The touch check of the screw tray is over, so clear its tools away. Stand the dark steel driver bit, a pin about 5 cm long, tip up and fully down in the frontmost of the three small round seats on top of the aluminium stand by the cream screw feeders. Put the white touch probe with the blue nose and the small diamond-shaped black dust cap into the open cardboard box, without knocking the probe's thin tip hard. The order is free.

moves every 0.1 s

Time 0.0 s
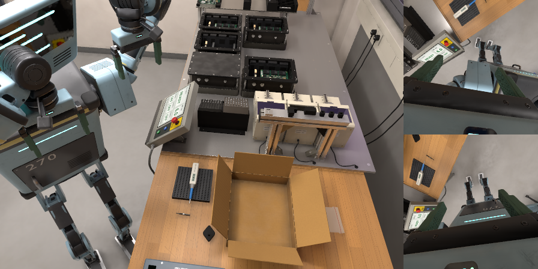C547 R415637372500600500421500439110e365618325 L456625433500600500422500438110e460604502

hold
L505509494499498499500
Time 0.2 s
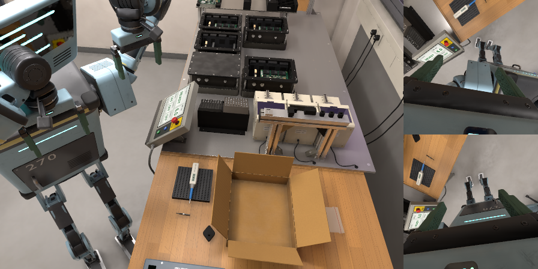C547 R415637372500600500421500439110e365618325 L456626433500600500422500438110e460604502

L512523484499494497500
L517534476498490495500
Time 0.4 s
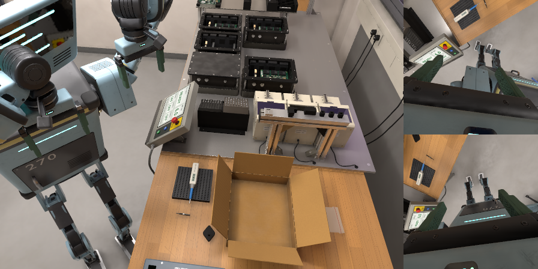C547 R415637373500600500421500439110e365618325 L459632428503600499426502433110e462604501

L519539472498489494487
L520541471497489494500
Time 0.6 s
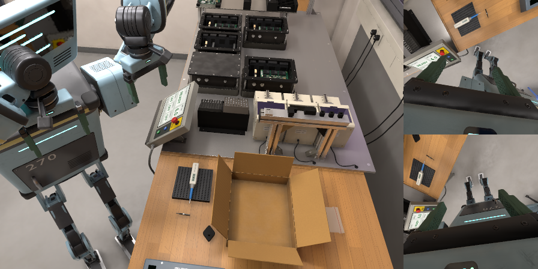C547 R415637372500600500421500439110e365618325 L463641422508600498432504427097e463604499

L520541471497488493488
L521540471497488493500e511495479
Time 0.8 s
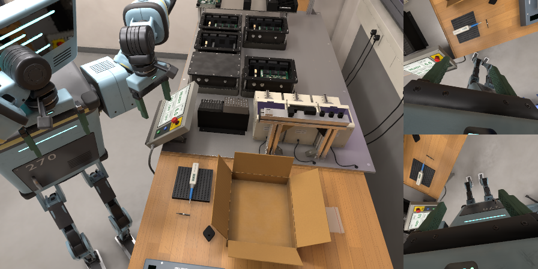C547 R415637373500600500421500439110e365618325 L468650416513599497439506421085e465602495

L521541471497489494487e519500475
L521541470497489494500e524504471
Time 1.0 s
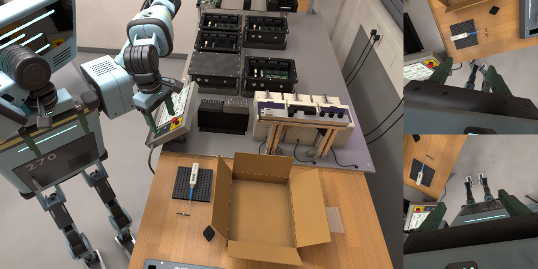C547 R415637372500600500421500439110e365618325 L473659409518598497446507416072e469602490

L521540470497489493488e523504467
L521541471497488493500e524508465
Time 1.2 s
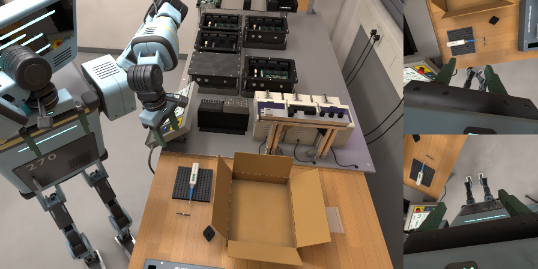C547 R415637372500600500421500439110e365618325 L477668403523597497454508411060e474603482

L520541470496488493488e524510463
L521541470496489494500e524514461
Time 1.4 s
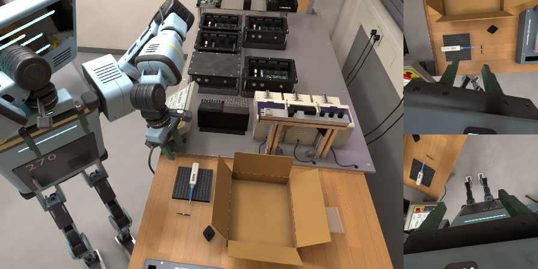C547 R415637373500600500421500439110e365618325 L482677396528596497463508407048e479605473

L522540471497489494488e526520461
L521541471497488493500e527527460
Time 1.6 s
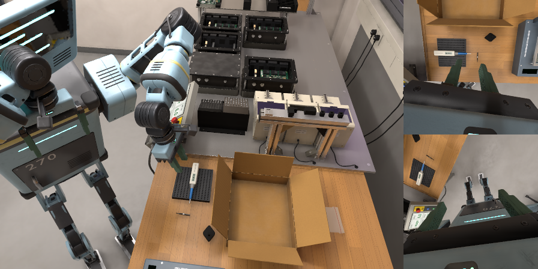C547 R415637373500600500421500439110e365618325 L486686390533595498472508404036e484609465

L521542471497488493500e525532460
L521542472497489494500e523536463
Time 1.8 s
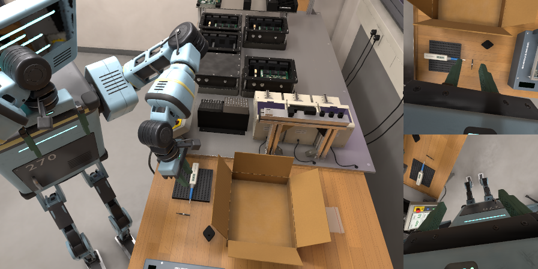C547 R415637372500600500421500439110e365618325 L491696383537593500481508402036e490616455

L521541472496489494500e520539465
L521540472496488493500e517543465
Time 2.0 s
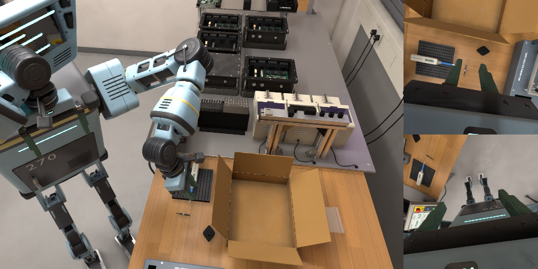C547 R415637373500600500421500439110e365618325 L495705377541591501489506401036e494624447

L521542472497488493503e511539464
L522542473497488493500e504532463
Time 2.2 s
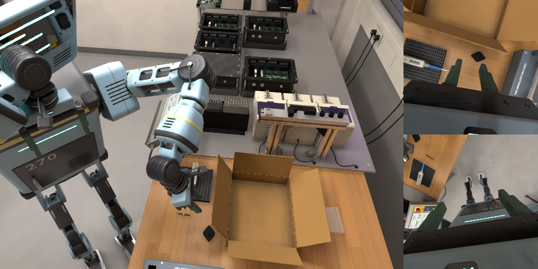C547 R415637373500600500421500439110e365618325 L500714371546589503499504400039e497633439

L521541474497489493497e501534467
L519539479497490494500e501535472
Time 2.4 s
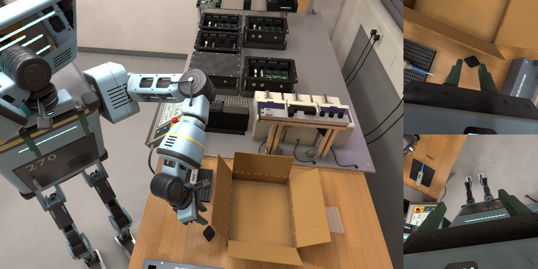C547 R415637372500600500421500439110e366618325 L504723366549587506507503400034e497640431

L517532483497491495500e500532480
L511522491499494497500e501527489
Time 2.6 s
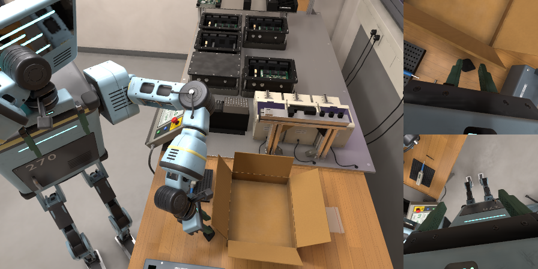C547 R415637373500600500421500439110e365618325 L508730363551585508514501401034e497648427

L505508496499498498500e501513497
hold
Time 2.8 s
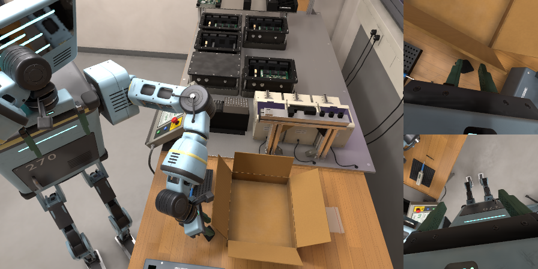C547 R415637372500600500421500439110e365618325 L508731362552585508514500401034e497651426

hold
L501502500500500500495
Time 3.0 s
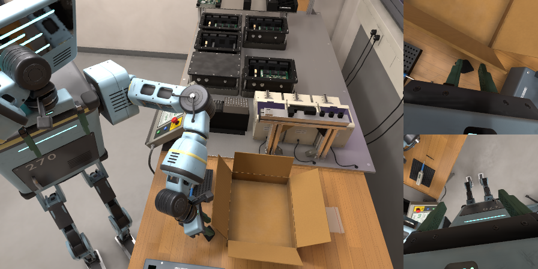C547 R415637373500600500421500439110e365618325 L508731362552585508514500401034e497651426

L501513501
L501523501500500500496e502518499
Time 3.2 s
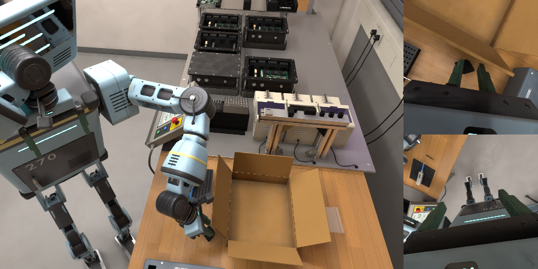C547 R415637372500600500421500439110e365618325 L508734363552585508514500401026e497652425

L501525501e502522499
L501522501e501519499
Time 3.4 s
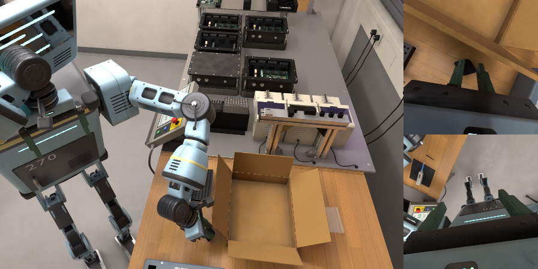C547 R415637372500600500421500439110e365618325 L509739363552585508515500401026e498657425

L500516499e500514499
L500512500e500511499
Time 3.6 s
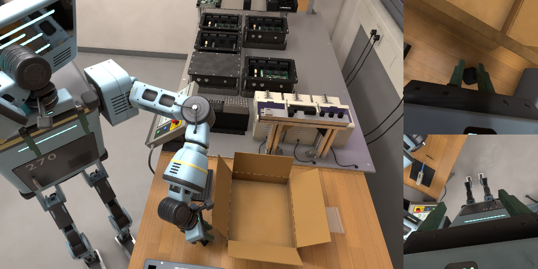C547 R415637373500600500421500439110e365618325 L509743363552585508515500401026e498660425

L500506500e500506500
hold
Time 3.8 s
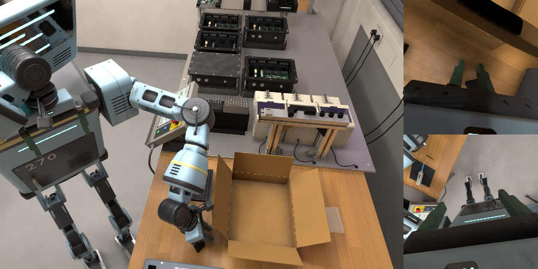C547 R415637372500600500421500439110e365618325 L509744363552585508515500401026e498662425

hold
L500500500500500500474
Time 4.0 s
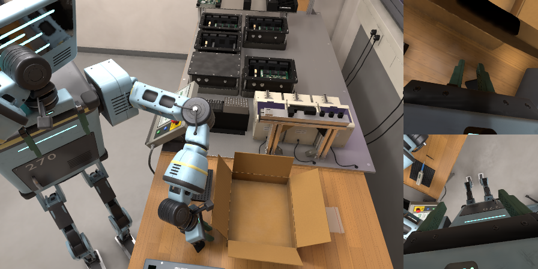C547 R415637373500600500421500439110e365618325 L509744363552585508515500401026e498662425

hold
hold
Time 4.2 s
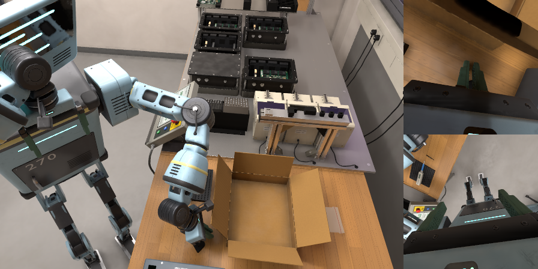C547 R415637372500600500421500439110e365618325 L509744363552585508515500401008e498662425

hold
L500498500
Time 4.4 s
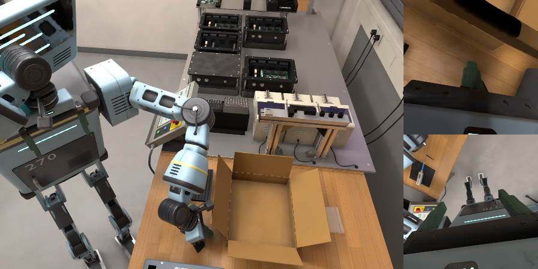C547 R415637372500600500421500439110e365618325 L509744363552585508515500401000e498662425

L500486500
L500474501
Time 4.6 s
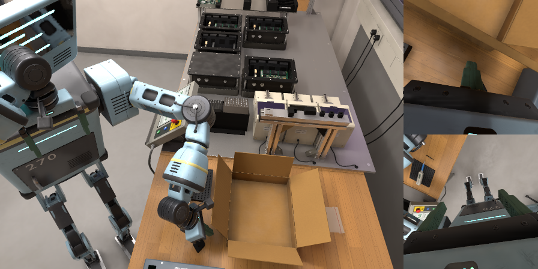C547 R415637372500600500421500439110e365618325 L509740363553585508514500401000e498660425

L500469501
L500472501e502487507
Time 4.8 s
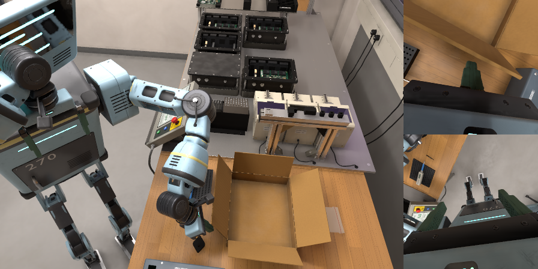C547 R415637373500600500421500439110e365618325 L509733363553585507514500401000e498656427

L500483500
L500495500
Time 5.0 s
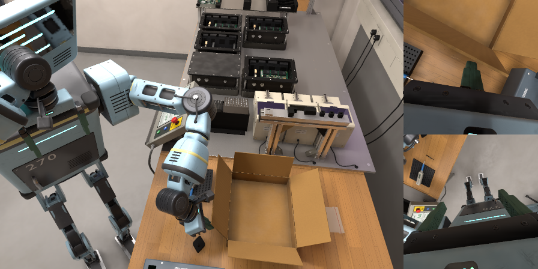C547 R415637372500600500421500439110e365618325 L509730363552585508514500401000e499654428

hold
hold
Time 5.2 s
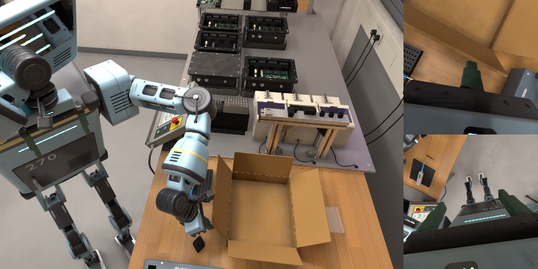C547 R415637372500600500421500439110e365618325 L509730363552585508515500401000e499654428

L497500496500505500514
L494500493500510500500
